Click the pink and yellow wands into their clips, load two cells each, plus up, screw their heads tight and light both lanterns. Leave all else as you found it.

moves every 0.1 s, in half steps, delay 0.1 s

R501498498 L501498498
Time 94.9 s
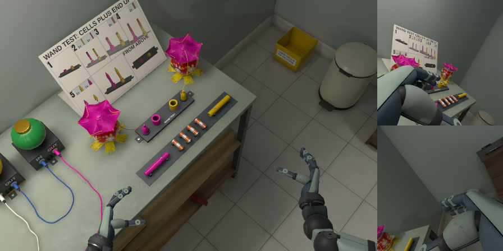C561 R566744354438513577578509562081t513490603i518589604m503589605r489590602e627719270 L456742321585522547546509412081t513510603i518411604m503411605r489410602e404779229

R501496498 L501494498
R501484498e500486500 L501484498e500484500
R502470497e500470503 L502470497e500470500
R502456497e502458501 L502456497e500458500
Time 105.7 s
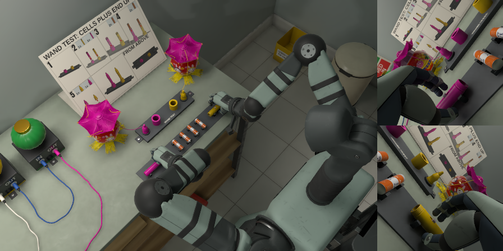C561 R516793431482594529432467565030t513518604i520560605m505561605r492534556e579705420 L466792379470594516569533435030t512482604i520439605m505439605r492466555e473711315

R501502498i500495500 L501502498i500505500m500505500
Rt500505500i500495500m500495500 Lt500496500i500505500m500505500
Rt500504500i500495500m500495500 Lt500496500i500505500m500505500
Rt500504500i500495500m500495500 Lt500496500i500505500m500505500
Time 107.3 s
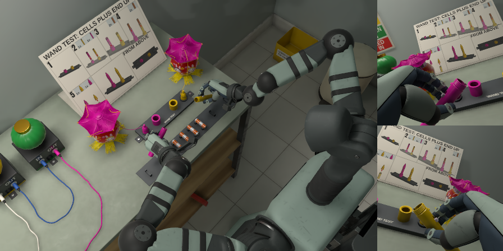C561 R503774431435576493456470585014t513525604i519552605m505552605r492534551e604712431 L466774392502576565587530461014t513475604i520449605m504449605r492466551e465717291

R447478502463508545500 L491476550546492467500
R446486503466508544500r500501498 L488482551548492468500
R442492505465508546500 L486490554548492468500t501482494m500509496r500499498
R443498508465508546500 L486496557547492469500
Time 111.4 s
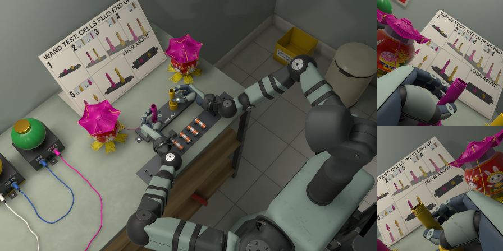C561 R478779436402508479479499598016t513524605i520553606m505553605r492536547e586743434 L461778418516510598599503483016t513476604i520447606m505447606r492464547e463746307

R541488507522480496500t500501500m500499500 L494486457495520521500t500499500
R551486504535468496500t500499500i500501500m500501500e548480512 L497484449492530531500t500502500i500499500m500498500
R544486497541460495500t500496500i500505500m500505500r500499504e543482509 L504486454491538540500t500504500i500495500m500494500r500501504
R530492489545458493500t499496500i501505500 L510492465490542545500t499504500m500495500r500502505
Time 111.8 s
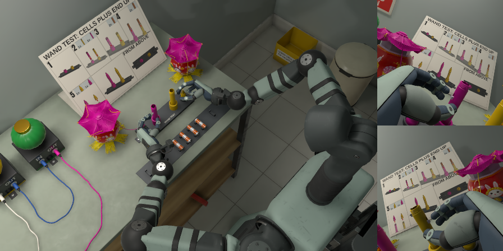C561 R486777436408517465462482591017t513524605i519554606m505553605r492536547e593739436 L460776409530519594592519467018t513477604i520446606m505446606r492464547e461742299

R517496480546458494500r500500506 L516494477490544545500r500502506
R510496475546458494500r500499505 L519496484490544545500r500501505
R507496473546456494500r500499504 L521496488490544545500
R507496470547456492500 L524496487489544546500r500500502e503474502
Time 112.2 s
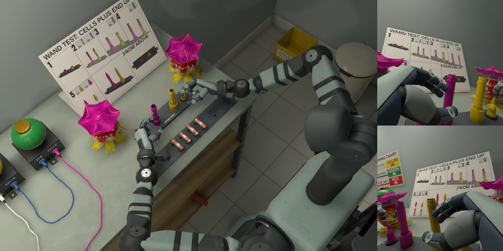C561 R489777432423536448436458565026t513520605i520558606m505558605r492534553e596734436 L464776404548538579567542439026t513480604i520442606m505442606r492466554e461736293

R507498470547456492500r500500501 L524496487489542546500r500500501
R507496470545458493500r500500501 L524496487490542545500
R507498470545458493500 L525498489490544545500
R507500470546458494500 L525500489489542543500
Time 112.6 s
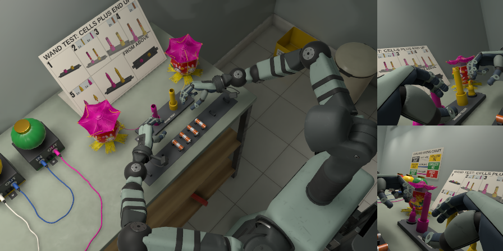C561 R491778425443560443419447525026t513520605i520558606m505558605r492534555e592727435 L469776401553561559528553420026t513480604i520442606m505442606r492466555e462729294

R506500467546458494500 L527500490490542545500
R506502465547456492500 L527502490490544545500
R507506466547458492500 L528508488490542545500
R507512466547458492500 L528512488489542546500
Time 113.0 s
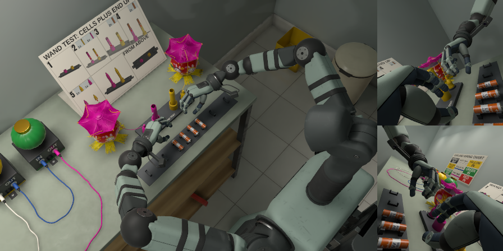C561 R492779419464581453415451480026t513520605i520558606m505558605r492534555e585719430 L474778398544581538484549414026t513480604i520442606m505442606r492466555e465721300

R507516466545458493500 L529516487489542543500
R507520466542460493500 L528520488490540542500
R506522467539464494500 L525522489492536539500
R505518472532472493500 L521518491492528531500
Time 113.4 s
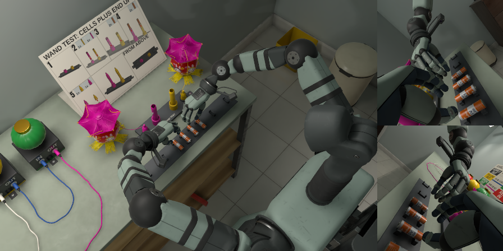C561 R494784412480594474425468442026t513520605i520558606m505558605r492534555e576711422 L478782395524595521446531422026t513480604i520442606m505442606r492466555e471711309

R505512479525478496500 L517512493494522523500
R505506489513488499500 L511506495496512512500
R503502495 L504502498
R501500498500500500500
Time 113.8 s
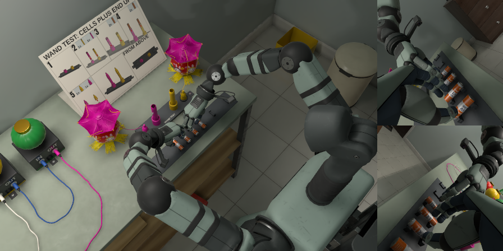C561 R495786409485598486433479429026t513520605i520558606m505558605r492534555e570707416 L481785394513598515433520429026t513480604i520442606m505442606r492466555e476707315

hold
R501500498t500501500i500499500 Lt500499500i500501500m500501500
R502506497 L502506497
R502514497t500502500m500499500 L501516498
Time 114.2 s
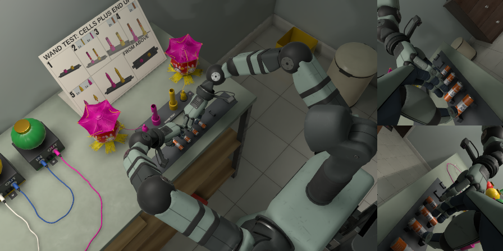C561 R495787409485598486433479429025t513520605i520558606m505558605r492534555e570707416 L480785394513598515433520429026t513480604i520442605m505442606r492466555e476707315

R502522497500498500500t500501500i500499500 L500524497t500497500i500502500m500502500
R500526497 L501528498t500499500i500501500m500501500
R500522497 L501526498
R502518497 L503518500
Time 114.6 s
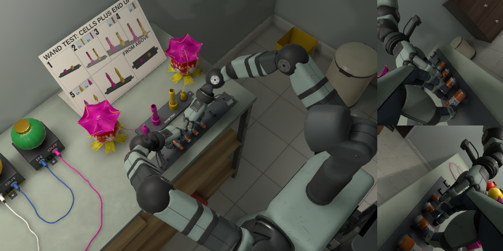C561 R494792409485598485433479428023t513521605i520557606m505557605r492534555e568710416 L480791394513598515433520429022t513478604i520444605m505443606r492466555e475709317

R502512497 L503512500
R501508498t500502500i500498500m500498500 L503508500t500499500i500502500m500502500
Rt500505500i500494500m500495500 Lt500496500i500506500m500506500
R501502498 L503502500
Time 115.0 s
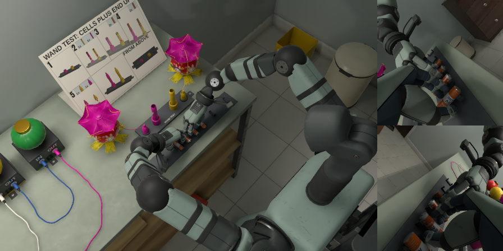C561 R494794409485598485433479428022t513522605i520556606m505557605r492534555e567712417 L480794394513598515433520429021t513478604i520444606m505444606r492466555e474711318

Rt500505500i500494500m500495500 Lt500496500i500506500m500506500
Rt500505500i500495500m500495500 Lt500496500i500505499m500505499
Rt500505500m500495500 Lt500496500i500501499m500501499
Rt500503499i499497499m500499499 Lt499500500i500502499m500502499
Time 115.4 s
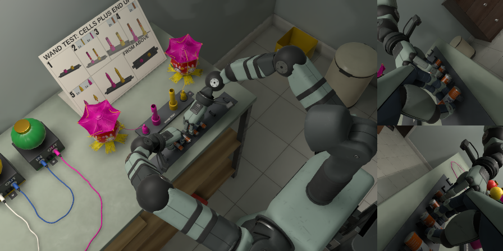C561 R494794409485598485433479428011t513527605i520550606m505551606r492534555e567712417 L481794394513598515433520429012t513474604i520450606m505450606r492466555e474711318

R503496500497502500500t501508497i499496498m500498498r500500498 L500496497t500496499i499504499m500503499
R502478501490512500500t501511496i499494498m500497498 L501482498504502505500t501492498i499506499m500506498r500500498
R500458503482524502500t501510497i499495498r500500497 L501466498510504510500t501491497i499507498
R499444509473538500500i499494498m500496498 L500448503517508514500m499506498r500500497
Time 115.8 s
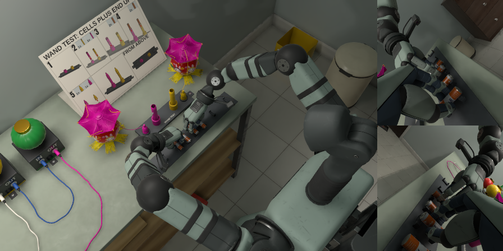C561 R494792409484597481429476434010t513528604i520550606m505551605r492534554e568711417 L480792394511598517432520430010t513473604i520451605m506451605r492466554e475710318

R494438515466548500500t501508498r500500498 L497438508523510519500i499505499
R489440522462552502500m500496499r500500498 L491438516525512523500t501492498m500504499r500500498
R486448527460552501500t501508498i499495499r500500498 L485442521527512524500r500500498
R486452527460552501500t501508498r500500498 L483444524529512525500r500500498
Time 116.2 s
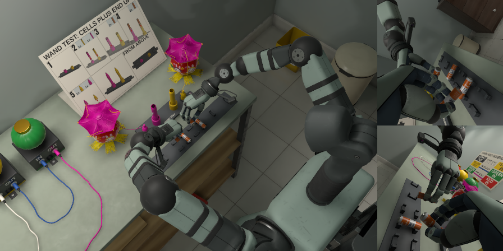C561 R492779412474590464413462469010t513527604i520549605m505550605r492534551e578708422 L478779397499595533424520439009t513474604i520452606m505452606r492466552e478702314

R486454527463552500500r500500498 L481446523529512525500r500500498
R484452526463552500500r500501498 L481448523529512525500t501492498i500504498r500499498
R484454526460552501500 L480450525530512527500
R484460526462552502500 L479458526530512527500
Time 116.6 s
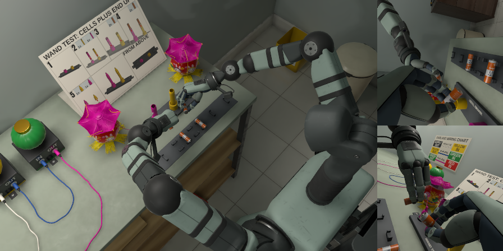C561 R488769418458577453410460515010t513527605i520549606m505550605r492534549e586706424 L474768403486584552415517450009t513474604i520452606m506451606r492466549e481698313

R483466527462552502500 L476464530527512527500
R481472530463552500500 L474472533529512525500r500499499
R478476531461552499500 L471480533529512525500
R475482531461552499500 L470488535529512525500
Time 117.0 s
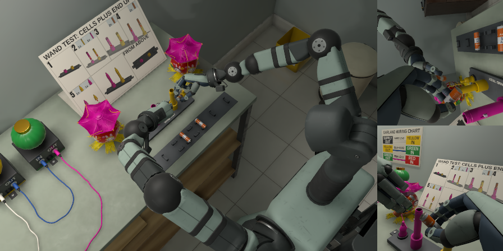C561 R483762425438563452424470558010t513527605i520549606m505550605r492535549e590704425 L468760411477568570408510461009t513474604i520452605m506451606r492465548e481699314

R475488531463552500500e486500495 L471492533527512524500
R476494530464548502500 L476500527522510518500
R479500526467544501500r500501499 L483506517517506514500i499503499
R483506520476534500500 L489508512510504510500
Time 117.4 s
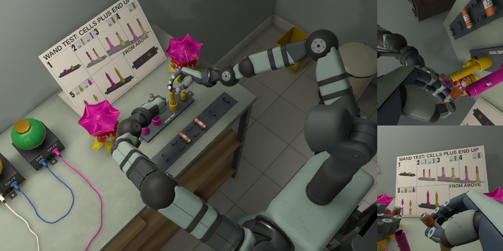C561 R477759432422550462451490587010t513527605i520549606m505550605r492535549e588704423 L462759418474551582405501470009t513474604i520452605m506451606r492464548e478706318

R489510512486520500500t502508498 L494506505507502505500
R495506504493510500500 L499504502503500502500
R500502500 L500500500
hold
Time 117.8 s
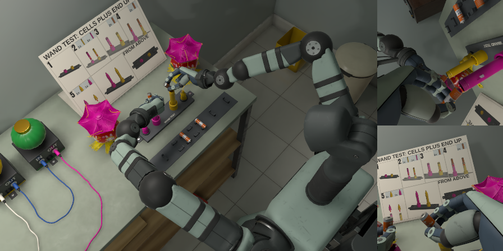C561 R475761434418547468463500593010t513527605i520549606m505550605r492536548e584704422 L460760420474546585404499471010t513474604i520452605m506451606r492464548e476709319

hold
hold
R503500500499502502500 L505498496
R503500500497502500500 L508498496
R504502498496502499500 L508500496
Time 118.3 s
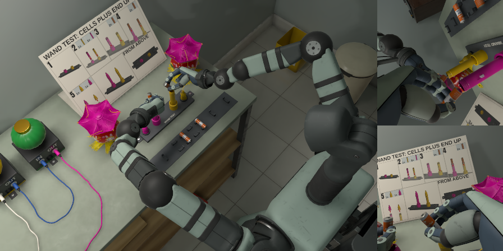C561 R475761435417546468464500593010t513527605i520549606m505550605r492536548e584704422 L461760419474546585404499471010t513474604i520451605m506451606r492464548e477709319

R501502498 L504504498
R501504498500500500500 L501504498
R500504497 L502504501
R500504497500500503500 L502502501504500501500
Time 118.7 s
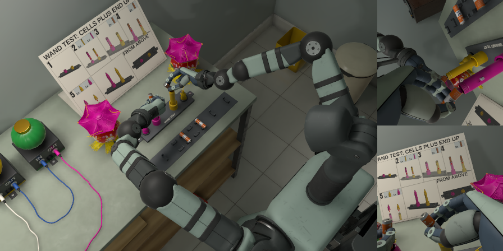C561 R475762435417546468464502593010t513527605i520549606m505550605r492536548e584705423 L461761419474546585404499471010t513473604i520451605m506451606r492464548e477709319

R500502497497500508500 L503502500508500503500
R503502500494500515500 L502502497514500505500
R506504499492500521500 L503504495521502505500
R507506500489500526500 L503506492529502508500
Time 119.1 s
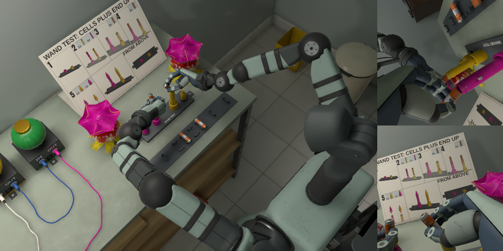C561 R475763434415541467464501593010t513527605i520549606m505550605r492536548e584707424 L461762420473541587404499471010t513473604i520451605m506451606r492464548e476710319

R507506500488500531500 L504506491532500511500
R509506501487500532500 L504506491533500512500
R510508503487500532500 L504506491535500510500
R509508504488500531500 L504508491531500508500e477550494
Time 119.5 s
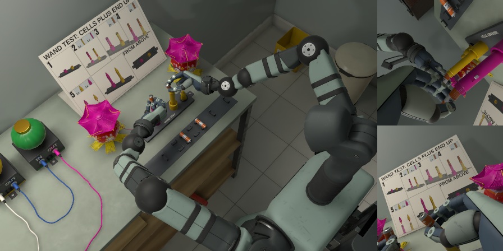C561 R476763435409519464464502593010t513527605i520550606m505550605r492536548e586717429 L462762419472519594404498472010t513473604i520451605m506451606r492464548e473715318

R509510501489500529500 L503510490527500507500
R507508500492500521500 L504510491520500507500
R506508499496500512500 L503508495512500504500
R504504498500500503500 L504504498502500501500
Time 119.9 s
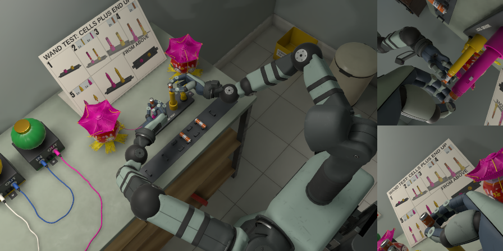C561 R477765436407499464464502593010t513527605i520550606m505550605r492536548e585727432 L462764417472499596404499472009t513473604i520451605m506451606r492464548e469723317

R502502497502500497500 L502502497496500499500
R501500498
R501500498 L503500500
hold
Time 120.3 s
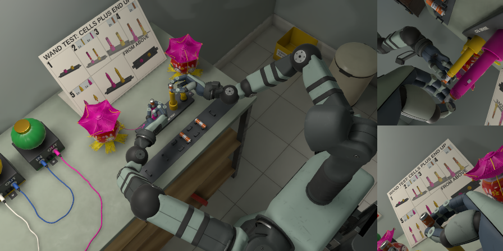C561 R478766436407499464464501593010t513527605i520550606m505550605r492536548e585728433 L462765417472499596404499471009t513473604i520451605m506451606r492464548e469724317

hold
Rt500506499i500497499m500498499 L501496498t501494498i500502499m499503498
R502496497t500502500i500499500m500499500 Lt500498500i500501500m500501500
Rt500499500i500501500m500501500 L502494497t500501500i500499500m500499500
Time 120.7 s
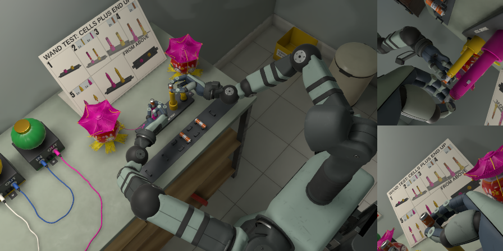C561 R477766436407499464464501593010t513527605i520550606m506550605r492536548e585728433 L462765417472499596404499472010t513473604i520451605m506451606r492464548e469724317

R504494501501498498500 L502494494
R521488508511490498500i500501500m500501500 L506490482493498495500t500501500i500499500m500499500
R540484516523482499500t500501500i500499500m500499500 L513488468487498491500t500499500i500501500m500501500
R551488514534474500500t500499500i500501500m500501500 L521486456480496483500t500501500i500498500m500498500r500500501
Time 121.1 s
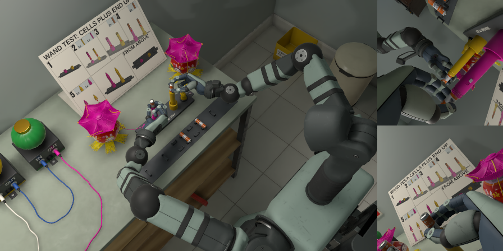C561 R479765436408501461461499592013t513526605i520551606m506551606r492536548e587727433 L462764416471501596404500471012t513475605i520450605m506450606r492464548e469721316

R547494507544466497500t500496500i500506500m500504500r500499503 L527490453472494477500t500505500i500494500m500493500r500501504
R533504494548462498500t500493500i500509500m500508500r500498505 L527498465467494474500t500507500i500491500m500491500r500502505
R523512485548462498500t500495500i500507500r500498506 L526508481465494473500t500505500r500502505
R515518479550460496500i500504500r500499505 L524516490464494472500t500502500m499496499r500501504
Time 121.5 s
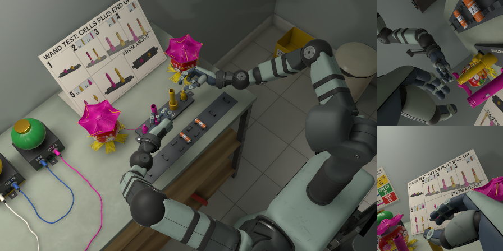C561 R488764437419517444442474577019t513523605i520555606m506555606r492535550e592725434 L467763407469523592406508466021t513478605i520445605m506445606r492465551e472709309

R514516478550460496500i500501499 L525518493463494473500
R513518475548462498500 L525518493464494474500
R514516473547462497500r500500501 L526516494465494473500
R513516472547462497500 L525516496465492473500
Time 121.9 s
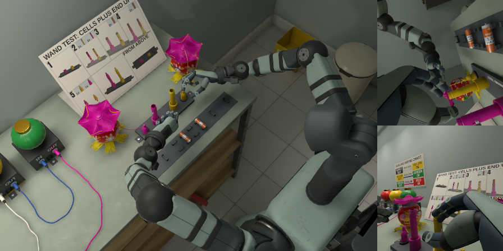C561 R492769433437542434423453544026t513520605i520559605m506559606r492534555e588725433 L472768405472553580410516459027t513480605i520441605m505441605r492466555e477702310

R511516474550462496500 L522518496465492473500
R514518473550462496500 L522520496465494473500
R514518470548462498500 L523520495465494473500
R514518470548462498500 L525522496463492473500
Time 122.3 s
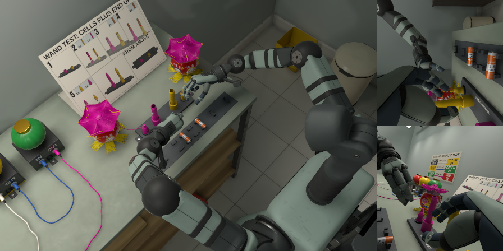C561 R495774427457566439415448503026t513520605i520559605m506559606r492534555e583722430 L477773404481576563417522449027t513480605i520441605m505441605r492466555e480699313

R514520470550462496500 L523522495464492474500
R515522469550462496500 L523524495465494473500
R514524466550462496500 L523526495465494473500
R513524468547462497500 L522528496467494474500
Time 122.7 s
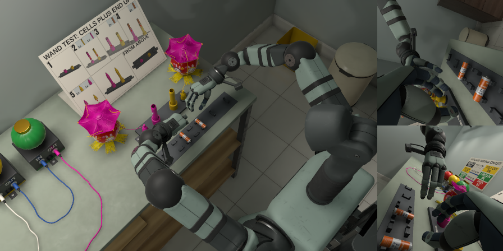C561 R498780422473586457419456462026t513520605i520559605m506559606r492534555e575716425 L482779402495592540424523438027t513480605i520441605m505441605r492466555e481700317

R513522472541466497500 L521524495470494476500
R512518477532474496500 L515520496477494481500
R510514483524482497500 L512514497482496487500
R507506490513490499500 L510508497490498493500
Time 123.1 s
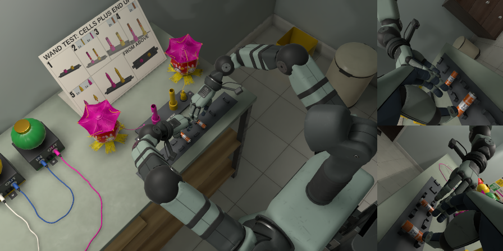C561 R501785417483596480431474433026t513520605i520559605m506559606r492534555e567709415 L486785401510598519431521430027t513480605i520441605m505441605r492466555e480705321

R505502496506496499500
hold
R501498498
R500500497t500501499i500499500m500499499 L501500498t500499500i500501500m501501501
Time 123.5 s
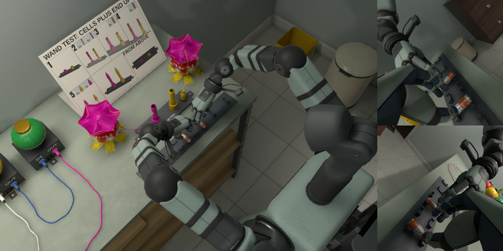C561 R501786416485598485434479428026t513520605i520559605m506559606r492534555e566707413 L488786401513598515433520429027t513480605i520441605m505441605r492466555e480706322

R501506498m499498499 L500506497
R501516498t500501500 L500516497t500498500i500502500m500501500
R503522500t500503500m500499500 L501522498m500501500
R501526498t500508499i499497500m500497500r500500498 L501526498
